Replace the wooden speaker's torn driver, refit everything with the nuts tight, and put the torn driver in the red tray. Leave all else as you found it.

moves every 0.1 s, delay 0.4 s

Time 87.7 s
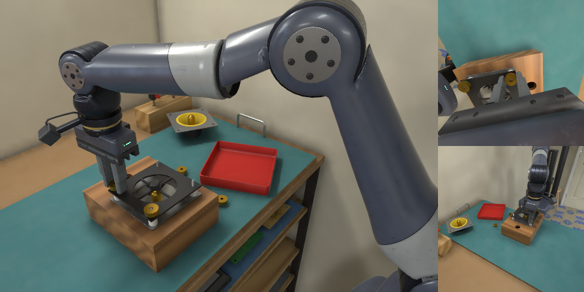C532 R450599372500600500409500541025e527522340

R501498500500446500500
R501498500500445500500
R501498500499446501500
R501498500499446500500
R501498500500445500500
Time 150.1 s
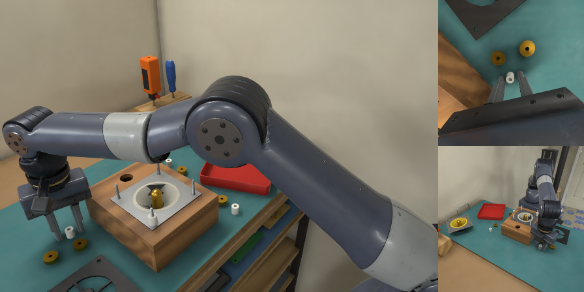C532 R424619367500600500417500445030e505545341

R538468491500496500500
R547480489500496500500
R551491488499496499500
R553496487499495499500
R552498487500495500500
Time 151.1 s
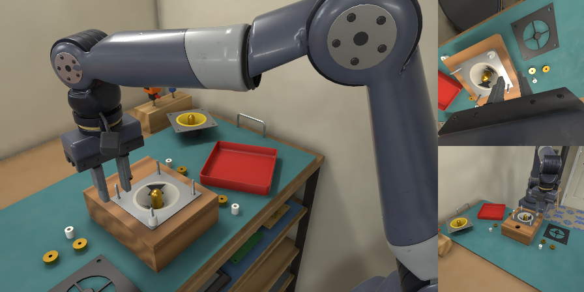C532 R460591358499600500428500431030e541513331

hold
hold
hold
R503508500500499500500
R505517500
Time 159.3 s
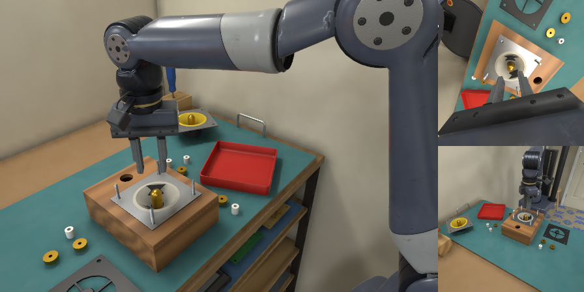C532 R468590374500600500400500493031e542513337

R501522500
R501515500
R501509500
R501504500
R501502500
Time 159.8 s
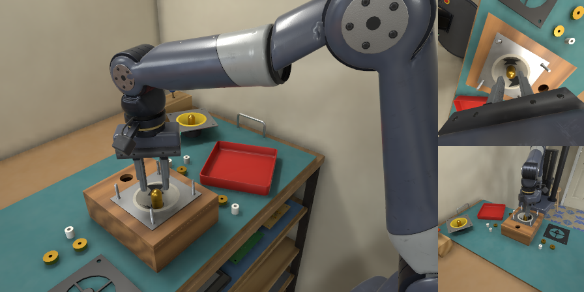C532 R469603374500600500400500493031e539515338

hold
R501500500500500500469
hold
hold
R501499500
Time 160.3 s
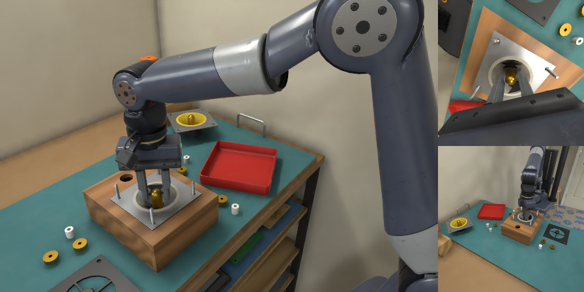C532 R469607374500600500400500493031e538516339

hold
hold
R501494500
R501485500
R501472500
R501461500
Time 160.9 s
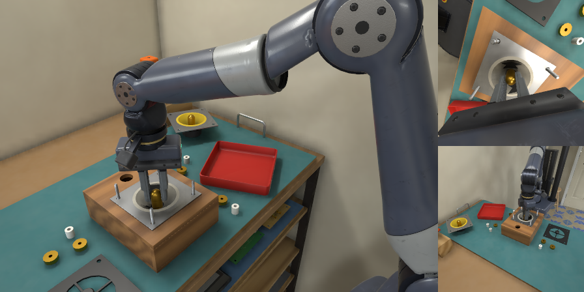C532 R469607374500600500400500493021e538515339

R501460500
R501466500
R501478500
R501490500
hold
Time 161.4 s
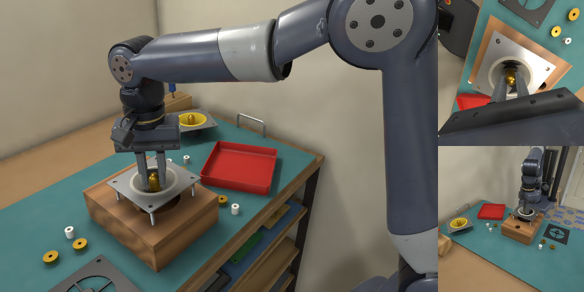C532 R469592374500600500400500493021e542513337

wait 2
R506488505500497501500
R513479511500494501500
R524480523500493500500
R534489533500493500500
R539495539500493500500
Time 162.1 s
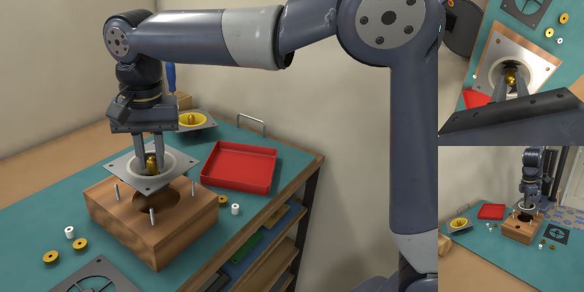C532 R469587374500600500400500492021e544513337

R540497539500493500500
R539499539501493500500
R539499539501493500500
R539498539500493500500
R539500539500493500500
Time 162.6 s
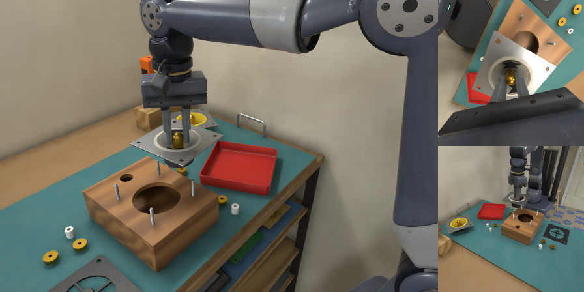C532 R484580390500600500402499479021e552510340

R538508538501493500500
R534518534501493499500
R525532525500493499500
R516542515500493500500
R508540507500493500500
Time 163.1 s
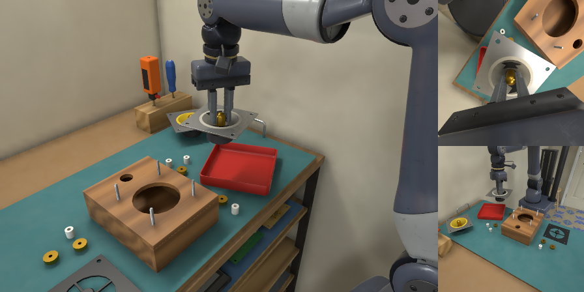C532 R505581411499600500406499466021e558511346

R502529501500494500500
R500516499500496500500
hold
hold
hold
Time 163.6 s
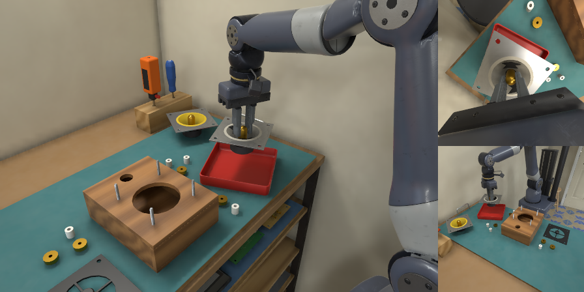C532 R515601421500600500412500453021e556513353

hold
hold
R500498499
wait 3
R501505500
R501512500
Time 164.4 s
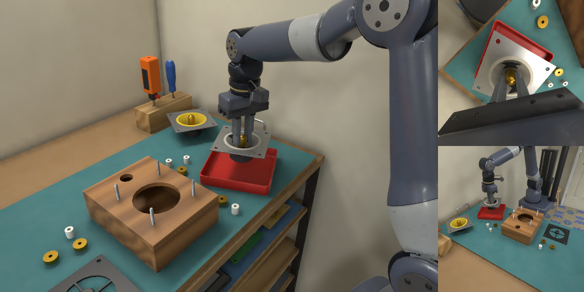C532 R515603420500600500412500452021e556514353

R501517499
R501517499
R501513499
R501508500
R501504499
hold
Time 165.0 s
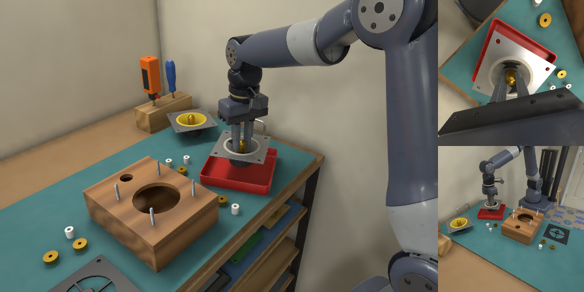C532 R515609420500600500412500452021e555515356

R500500499
hold
hold
R500501500500500501514
R501501500500500501510
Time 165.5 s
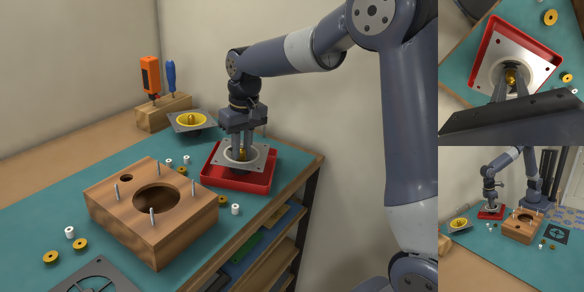C532 R515612420500600500412500452021e554515356

hold
R501499499
R500491499
R500476499
R498463503501498501500
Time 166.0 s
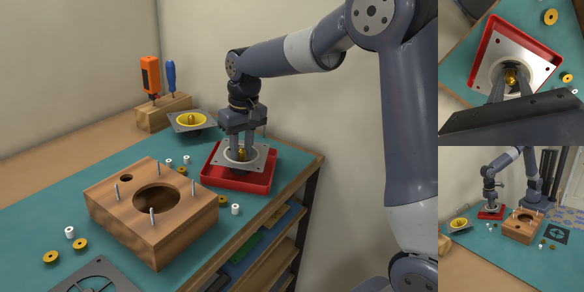C532 R515613421500600500412500452031e554515356

R495456509501493503500
R488461519502490504500
R480472531503489504500
R473485539503488504500
R471495543503488505500
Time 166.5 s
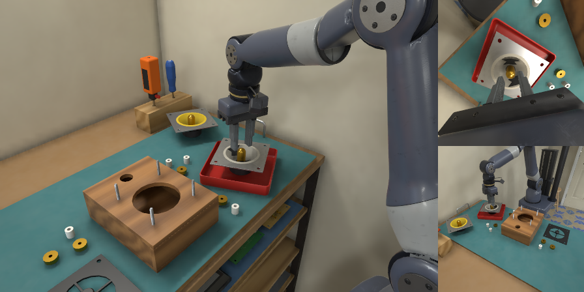C532 R514601421499600501414499450031e557513353

R471499545503488505500
R471500544504488504500
R471501543505488504500
R471502543505488505500
R473509541505488505500
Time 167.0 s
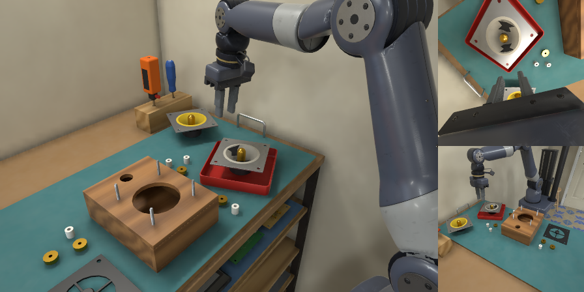C532 R501591440490599504427496432031e549524368

R477520535505489504500
R483525525505489504500
R491522513505489505500
R498513504505491504500
R501506500
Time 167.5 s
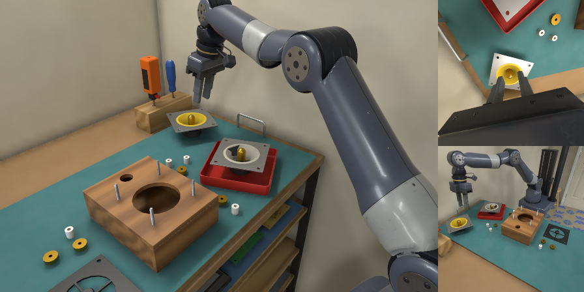C532 R486593463481598509444497417031e538548387

hold
hold
hold
hold
R497507500
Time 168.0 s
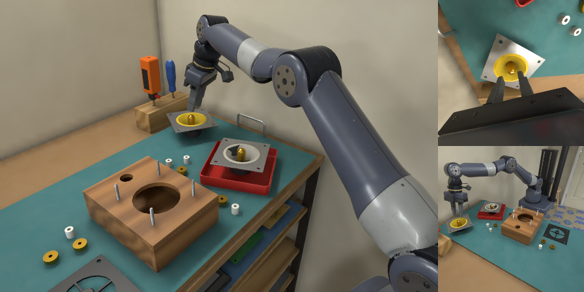C532 R483602468475596512457500410031e539549387

R495515501
R494520502
R495520502
R496515501
R498509501
R500504501501500500500
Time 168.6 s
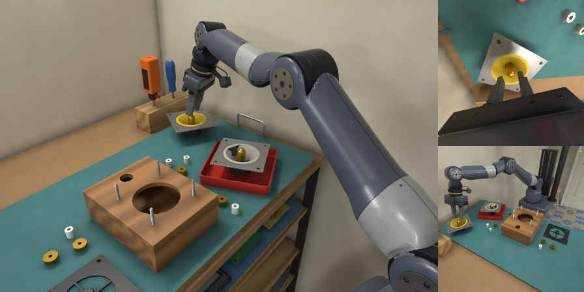C532 R481607469475596512456500410031e537551388

R500502500
hold
hold
R501499499500500500469
hold
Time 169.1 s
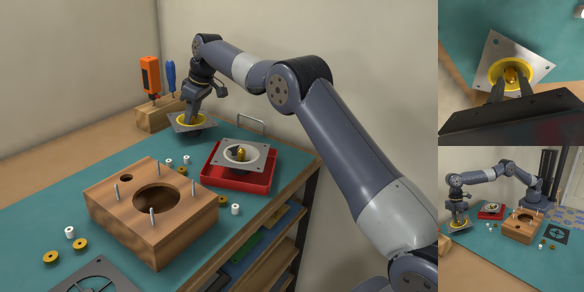C532 R479613470475596513457501410031e536553389

hold
hold
R501498499
R501489499
R501478499
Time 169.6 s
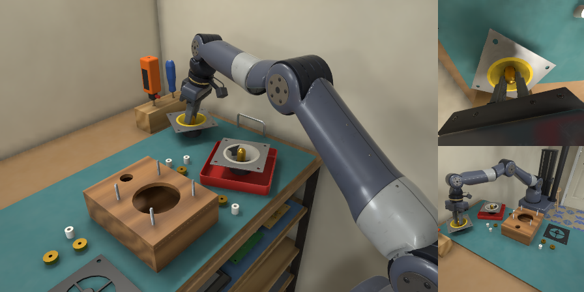C532 R479613470475596513457501410021e536553389

R503465496
R506459492
R506460491
R505471494
R503484497
hold
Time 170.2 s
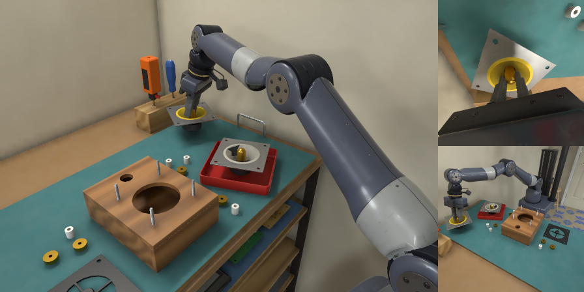C532 R480603469475596513456501410021e537550388

R501498499
hold
R501496498
R501486494500497500500
R500474488500493500500
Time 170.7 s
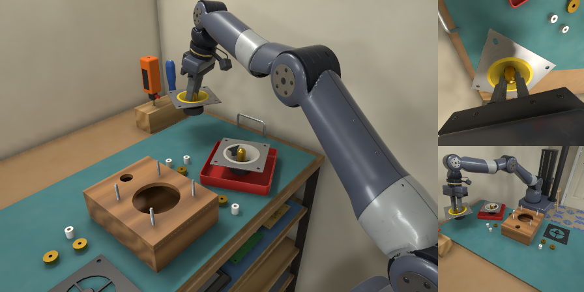C532 R481593467475596513456501410021e538548387

R497469476500492500500
R493472463500492500500
R490482453500492500500
R491492447500492500500
R492497446500492499500
R491497445499492499500
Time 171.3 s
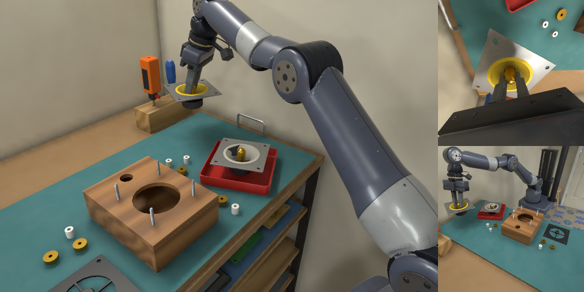C532 R480583460474596510465501406021e539540380

R491498446499492500500
R491498446500492500500
R492498446500492500500
R491498446499492500500
R491498446499492500500
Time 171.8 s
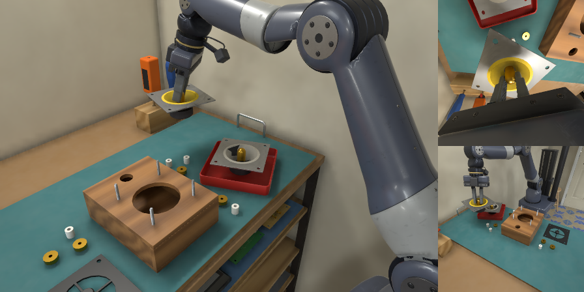C532 R474581428474596506481501402021e543521360

R492497447500492500500
R492498445500492501500
R492501446499492501500
R492512454499493500500
R494522464500495500500
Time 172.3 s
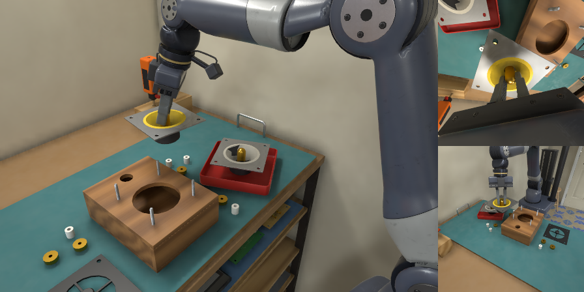C532 R469581402473596502495500400021e548513344

R498525480500497500500
R501520492
R501511500
hold
hold
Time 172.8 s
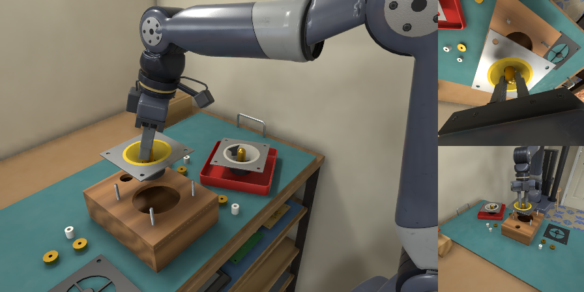C532 R464588378473596499507501400021e550510336

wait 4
R502498501
hold
hold
hold
R506499495
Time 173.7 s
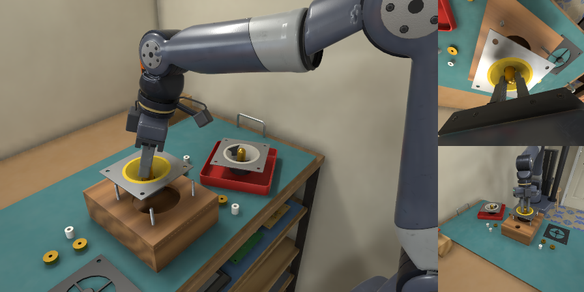C532 R464592377473596498507500400021e549511336

R511500492
R511501492
R508504494
R505507497
R502507499
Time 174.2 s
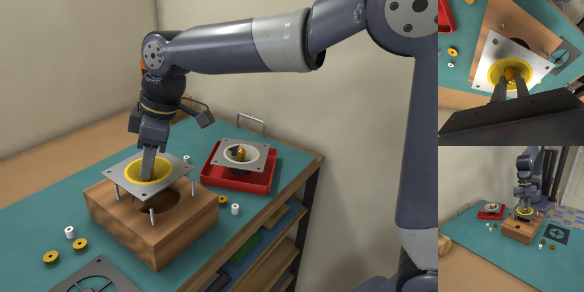C532 R466593376473596498507500400021e551510335

R501506500
R501504500
R501503500
R502504500
hold
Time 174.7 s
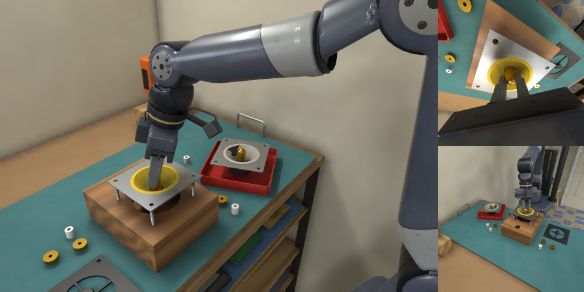C532 R468597374473596498507500400021e551509335

hold
hold
R501507501
R501516501
R502518500
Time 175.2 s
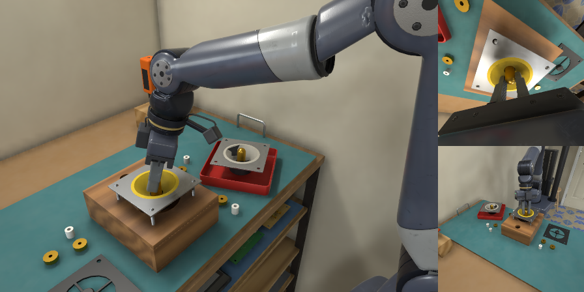C532 R468598374473596498507500400021e551510335

R502512500
R502507500
R501503501500500500514
R501500501500500500510
hold
hold
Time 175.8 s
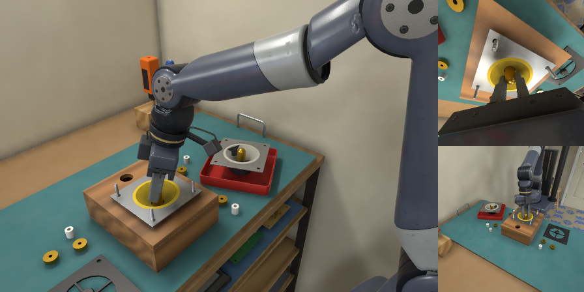C532 R468606374473596498507500400021e548511337

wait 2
R502484500500501500500
R503469500499503499503
R512463502498508497500
R524467505497514495496
R538479507497517494500
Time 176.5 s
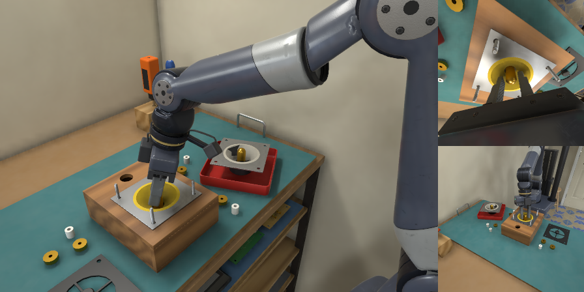C532 R468606374473596498507500400031e549511336

R548492509497517494500
R553500511497517493500
R552505510497517493500
R548516509498517493500
R541527508498517494500
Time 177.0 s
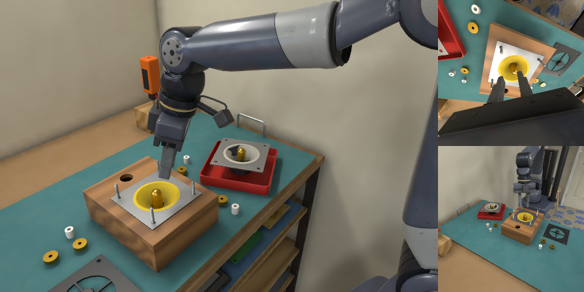C532 R480591376480598499485496401029e560507331

R531538506499518494500
R520541504499518493500
R510534501500517493500
R504523501500515494500
R502512500500510496500
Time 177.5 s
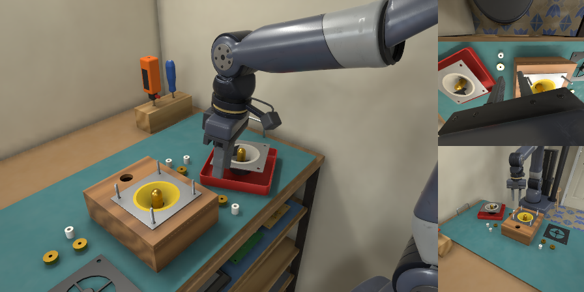C532 R505599381490600499454495412029e566506330

hold
hold
hold
hold
R501507500500503500500
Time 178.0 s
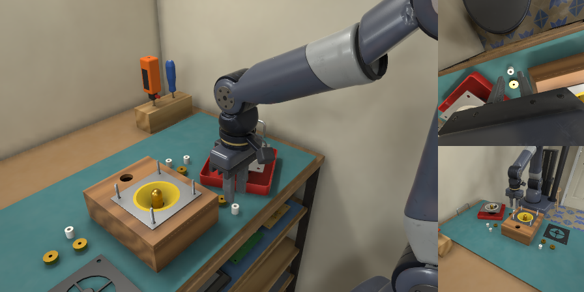C532 R509613382500600500433500426029e561507335

R501515500500507500500
R501520500500509500500
R501520500500509500500
R501515500500508500500
R501509500500508501500
R501504500
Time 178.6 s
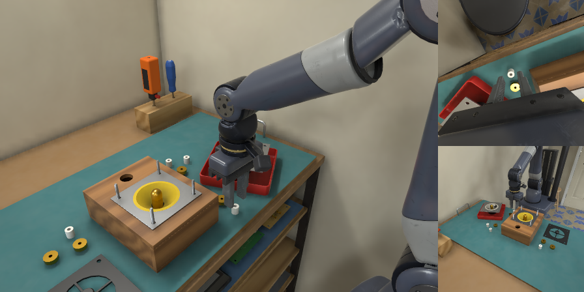C532 R509618382500600500427500432029e558508337

R500502500
hold
hold
R501499500501500500471
hold
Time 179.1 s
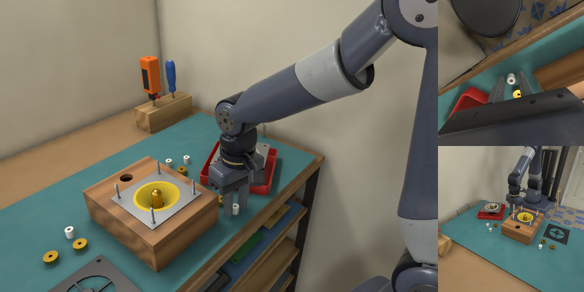C532 R509623382500600500420499440029e556509339

hold
hold
hold
hold
R501498500
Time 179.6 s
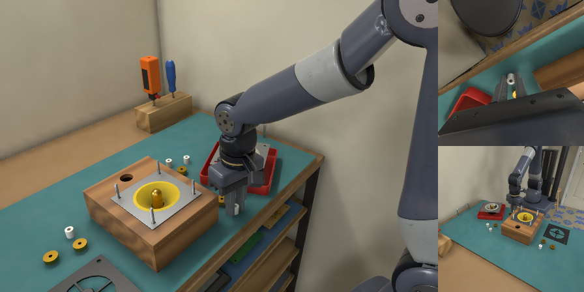C532 R509623382500600500420500440015e556509339

R501490500
R501479500
R500468500
R500462500
R501466499
R501472500
R500485500
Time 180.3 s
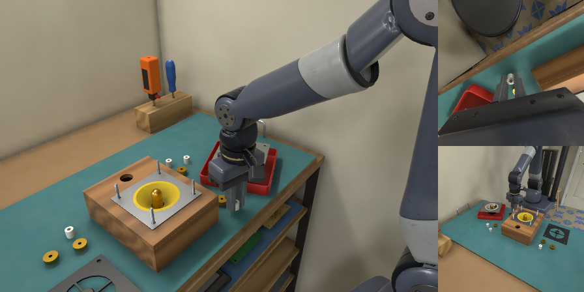C532 R509617382500600501420500440015e560507335

hold
hold
hold
hold
hold
